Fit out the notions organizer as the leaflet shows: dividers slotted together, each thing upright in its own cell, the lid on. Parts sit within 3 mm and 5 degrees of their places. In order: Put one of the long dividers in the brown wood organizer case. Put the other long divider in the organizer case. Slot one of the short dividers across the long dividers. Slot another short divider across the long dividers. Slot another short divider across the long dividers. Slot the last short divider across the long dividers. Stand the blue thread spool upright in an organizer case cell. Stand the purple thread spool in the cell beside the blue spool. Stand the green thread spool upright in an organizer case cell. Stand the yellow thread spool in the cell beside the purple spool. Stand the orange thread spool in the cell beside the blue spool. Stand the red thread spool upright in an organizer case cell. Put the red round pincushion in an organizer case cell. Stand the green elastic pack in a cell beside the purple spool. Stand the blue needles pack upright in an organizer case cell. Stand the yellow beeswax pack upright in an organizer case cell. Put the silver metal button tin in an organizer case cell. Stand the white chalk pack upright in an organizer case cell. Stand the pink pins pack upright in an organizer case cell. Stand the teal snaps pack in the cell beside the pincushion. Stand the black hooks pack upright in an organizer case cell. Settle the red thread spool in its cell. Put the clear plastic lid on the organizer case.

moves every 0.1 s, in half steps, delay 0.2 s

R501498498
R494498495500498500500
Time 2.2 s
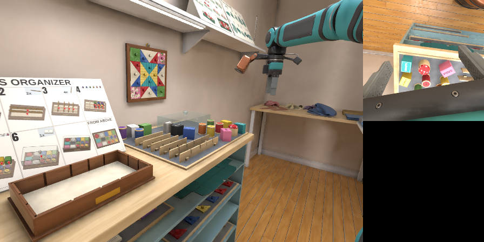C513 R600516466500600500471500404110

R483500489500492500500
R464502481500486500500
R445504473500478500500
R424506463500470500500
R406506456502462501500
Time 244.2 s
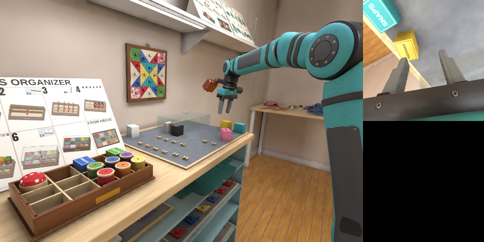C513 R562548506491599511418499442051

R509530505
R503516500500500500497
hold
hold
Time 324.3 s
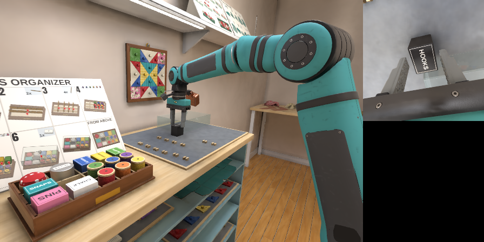C513 R498560476500600500421500562052

hold
hold
R501496498498502499481
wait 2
R501496498500500500500
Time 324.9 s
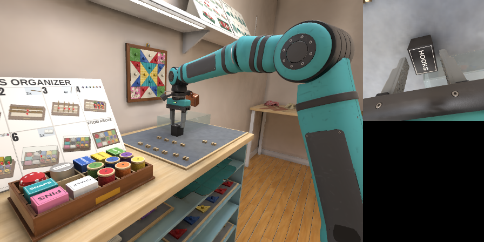C513 R498560476500600500422500562038

hold
R501498498502500501495
hold
hold
hold
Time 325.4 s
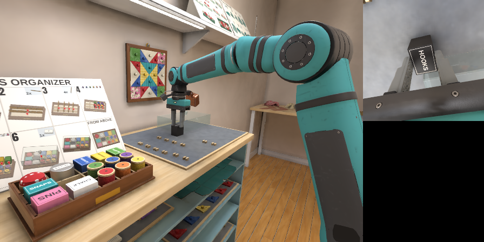C513 R498560476500600500422500562038

R501484496
R499468492
R496448483
R490434471
R482424449
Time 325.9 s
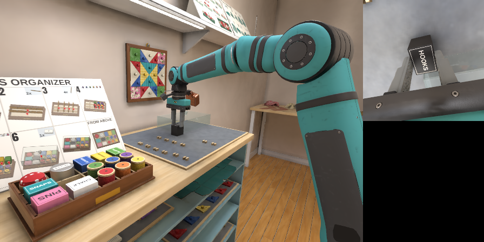C513 R498558476500600500422500562038

R473420426
R462432404
R454448389
R449470383
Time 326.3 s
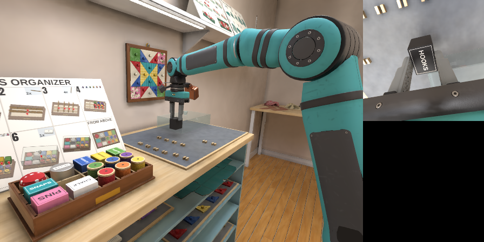C513 R494546467500600500422500562038

R447484379
R447492376
R447496376
R447496376
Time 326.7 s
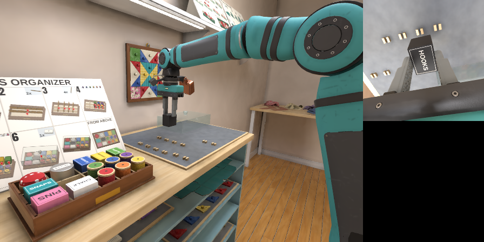C513 R487543452500600501422500562038

R447498376
R445496374
R445498374
R444496373
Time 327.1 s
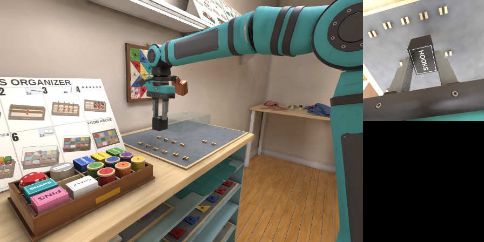C513 R477543431500600501422500562038

R445496374
R445498374
R445496374
R445496374
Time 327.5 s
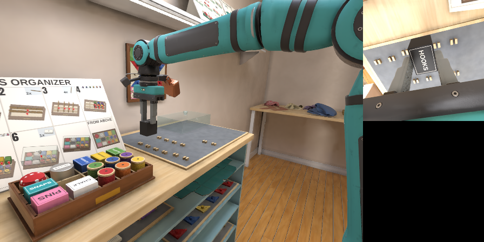C513 R470543415500600501422500562038

R445498374
R444498373
R445498372
R445496372
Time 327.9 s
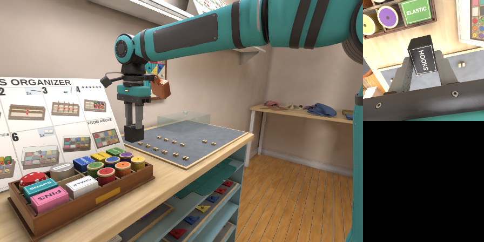C513 R461543397500600501422500562038

R447498373
R447498373
R448498374
R448496374
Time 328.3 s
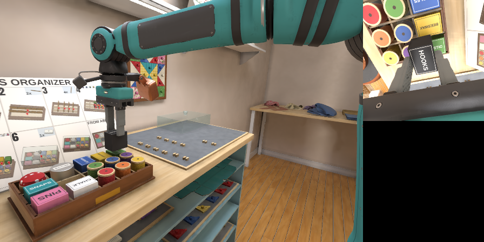C513 R452543378500600501422499562038

R449498377
R453508391
R462520411
R476532441
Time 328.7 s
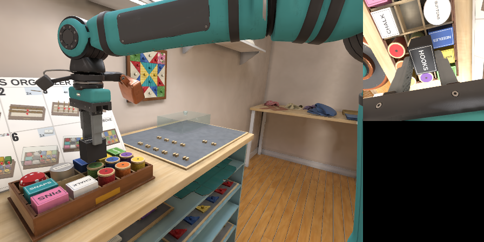C513 R444543360500600501422499562038

R488536467
R496528486
hold
hold
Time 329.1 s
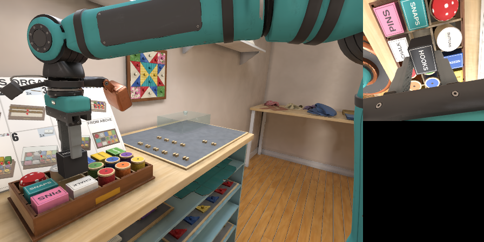C513 R440548350500600500422500562038

hold
hold
hold
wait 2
R503498503
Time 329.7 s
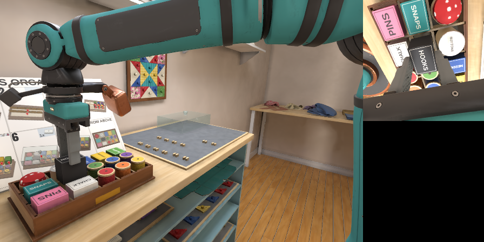C513 R440549350500600500422500562038

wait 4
R501500498
R500504500
R500508500
R500510500
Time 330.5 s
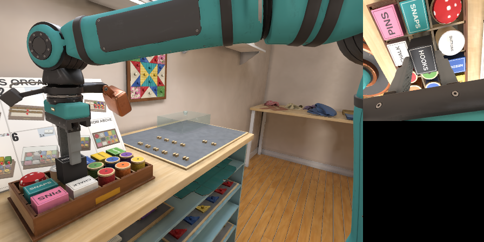C513 R440550351500600500422500562038

R500512500
R501512498
R501512498
R503512500
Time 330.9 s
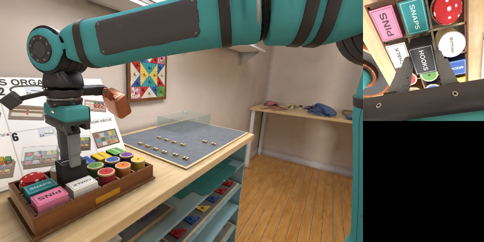C513 R440552351500600500422500562038

R503512500
R503514500
R503514500
R501512498
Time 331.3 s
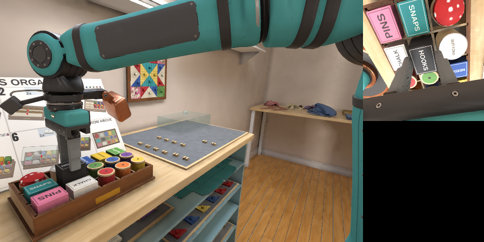C513 R440554351500600500422500562038

R502510501
R502508501
R502508501
R503506500
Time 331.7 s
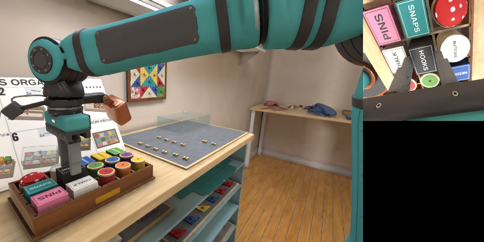C513 R440556351500600500422500562038

R503504500
R503502500
hold
R501500498
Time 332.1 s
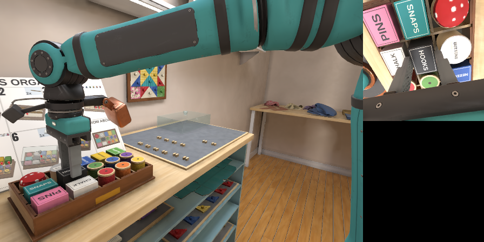C513 R440557351500600500422500562038

hold
hold
hold
R502498501500500500514
R502498501500500500506
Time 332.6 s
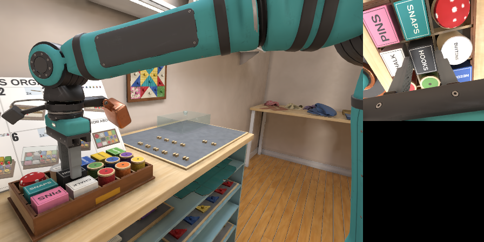C513 R440558351500600500422500562038

hold
hold
hold
hold
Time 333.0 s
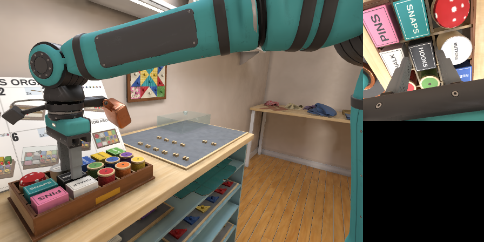C513 R440558351500600500422500562044

R503490500
R503482500
R507474501500506500500
R512474502500512500500
R519480502500520500500
R523488503500526500500
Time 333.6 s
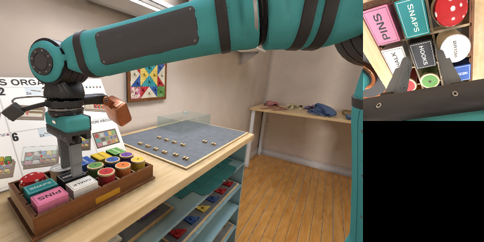C513 R440555351500600500423500564044

R529494506500534500500
R533496507500540500500
R538498508500544500500
R539498506500546500500
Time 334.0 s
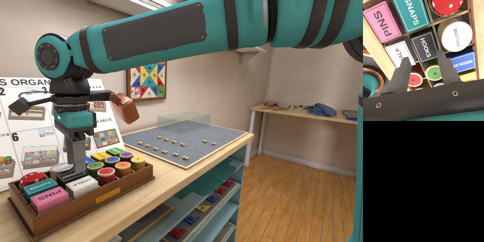C513 R444554351500600500434500575044

R540496508500546500500
R540498508500548500500
R539498509500546500500
R539498509500546500500
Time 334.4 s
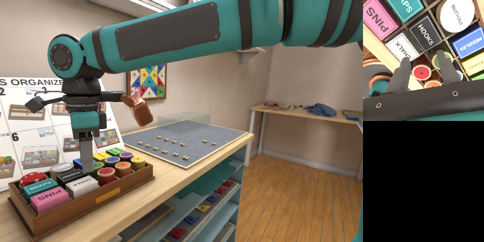C513 R449554352500600500454500589044

R535496508500542500500
R533498507500538500500
R529498506500532500500
R525500505500526500500
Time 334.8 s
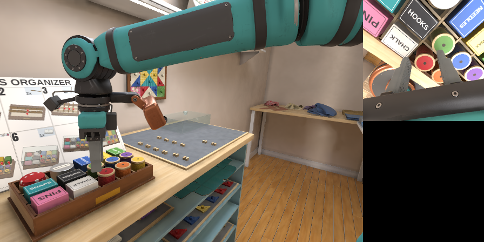C513 R455554354500600500477500597044

R519506502498520499500
R512512502
R507512501
hold
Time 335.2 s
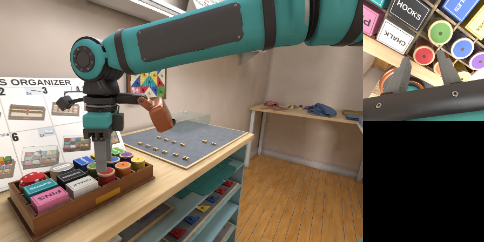C513 R457555354500600500487500599044

hold
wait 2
R501500498
R503504500
R503506500
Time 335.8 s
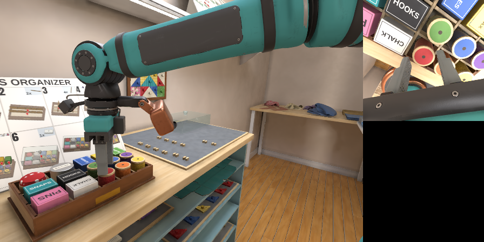C513 R458556354500600500488500599044

R502508501
R500508500
R500508500
hold
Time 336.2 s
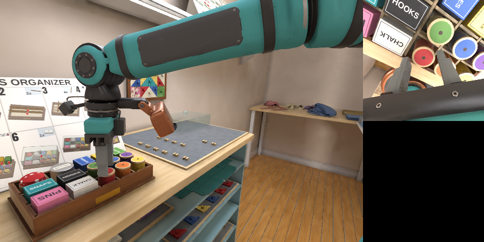C513 R458557354500600500488500599044

R503504500
hold
hold
hold
